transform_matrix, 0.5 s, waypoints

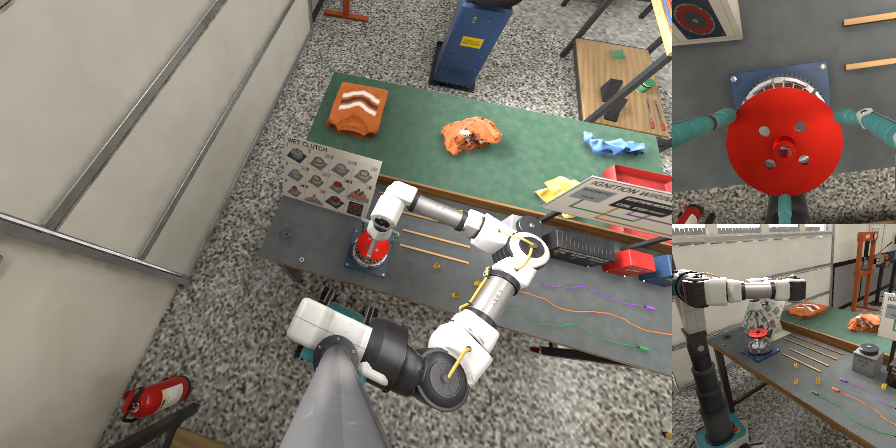R 371 10 147, 0 0 -100, -50 -87 0, 121, tips 0 -65 199, 57 34 199, -59 35 199. Base. Camera 30 17 1115, 34 16 -93, 41 -91 0
matrix: 0.868 -0.497 -0.002 0.371 -0.497 -0.868 0.004 0.010 -0.004 -0.002 -1.000 0.147; gripper: 0.121; thumb: 0.000 -0.065 0.199; index: 0.057 0.034 0.199; middle: -0.059 0.035 0.199
base: 0.000 0.000 0.000

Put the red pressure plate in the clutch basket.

matrix: 0.872 -0.489 0.000 0.373 -0.489 -0.872 -0.003 0.011 0.001 0.003 -1.000 0.135; gripper: 0.106; thumb: 0.000 -0.038 0.198; index: 0.023 0.015 0.198; middle: -0.023 0.012 0.197
